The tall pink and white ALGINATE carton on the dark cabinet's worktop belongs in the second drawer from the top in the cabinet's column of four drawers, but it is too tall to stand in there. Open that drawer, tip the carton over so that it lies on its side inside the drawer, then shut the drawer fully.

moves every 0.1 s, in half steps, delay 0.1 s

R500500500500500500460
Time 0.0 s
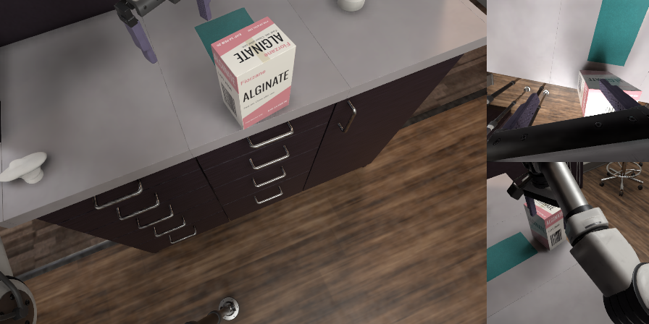C566 R468582344499600501568500574110e389558317

R504498495504504499460
R510498483509510499460
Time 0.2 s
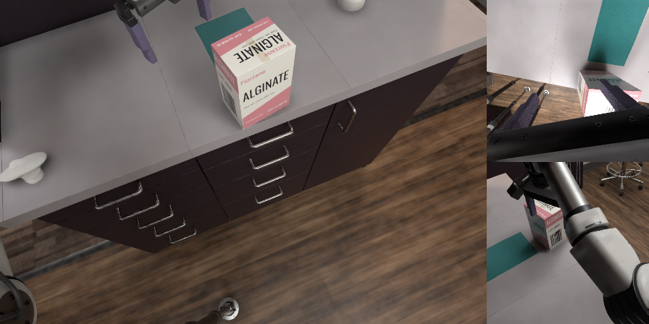C566 R468582344499600501568500574110e389558317

R518494470515516497500
R522492459520522497460
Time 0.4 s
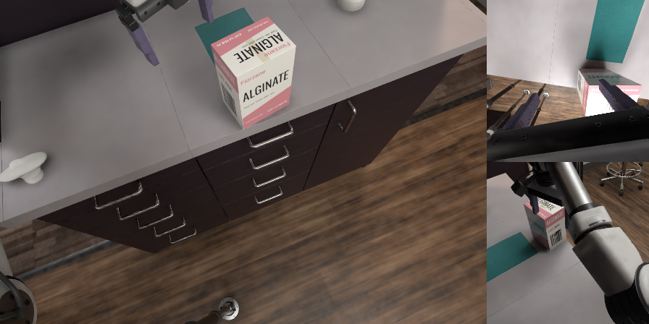C566 R470582341500600506571496570100e389558316

R526492454525528497460
R529494452525530497460
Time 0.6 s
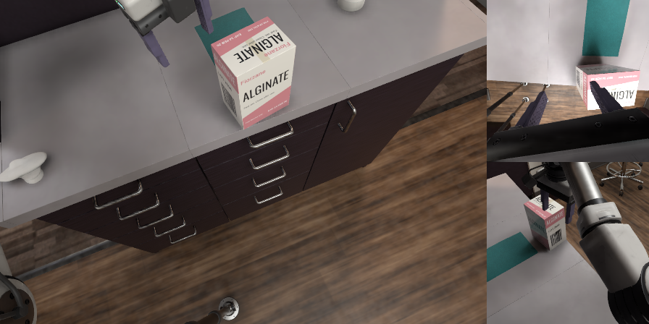C566 R472581336502599514577490563072e388556315

R530498453523530498467
R530504453522530499500
